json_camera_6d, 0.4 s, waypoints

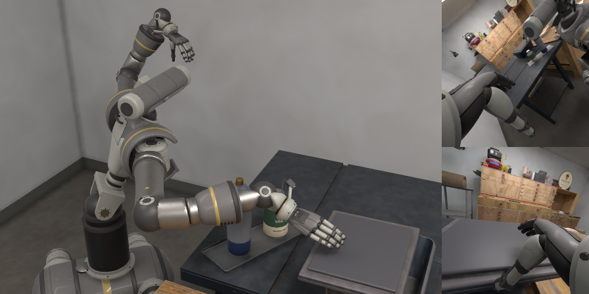R 286 237 1423, 65 64 41, 51 4 -86, 81, tips 13 -18 99, 17 97 99, 3 98 101, -11 98 98, -23 95 80. L -168 -362 2203, 14 94 30, -64 -14 76, 81, tips 13 10 103, 18 -89 104, 3 -90 105, -11 -90 102, -24 -88 86. Camera 1049, -1 -89 -45
{"right": {"position": [0.286, 0.237, 1.423], "rotation": [0.569, -0.764, 0.305, 0.509, 0.036, -0.860], "gripper": 0.081, "thumb": [0.013, -0.018, 0.099], "index": [0.017, 0.097, 0.099], "middle": [0.003, 0.098, 0.101], "ring": [-0.011, 0.098, 0.098], "little": [-0.023, 0.095, 0.080]}, "left": {"position": [-0.168, -0.362, 2.203], "rotation": [-0.758, 0.300, -0.579, -0.636, -0.144, 0.758], "gripper": 0.081, "thumb": [0.013, 0.010, 0.103], "index": [0.018, -0.089, 0.104], "middle": [0.003, -0.090, 0.105], "ring": [-0.011, -0.090, 0.102], "little": [-0.024, -0.088, 0.086]}}

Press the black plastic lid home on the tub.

{"right": {"position": [0.288, 0.257, 1.429], "rotation": [0.569, -0.764, 0.304, 0.509, 0.037, -0.860], "gripper": 0.081, "thumb": [0.012, -0.019, 0.099], "index": [0.017, 0.097, 0.100], "middle": [0.003, 0.098, 0.101], "ring": [-0.010, 0.098, 0.097], "little": [-0.023, 0.095, 0.080]}, "left": {"position": [-0.168, -0.362, 2.203], "rotation": [-0.758, 0.300, -0.580, -0.637, -0.143, 0.758], "gripper": 0.081, "thumb": [0.013, 0.010, 0.103], "index": [0.018, -0.089, 0.104], "middle": [0.003, -0.090, 0.105], "ring": [-0.011, -0.090, 0.102], "little": [-0.024, -0.088, 0.086]}}
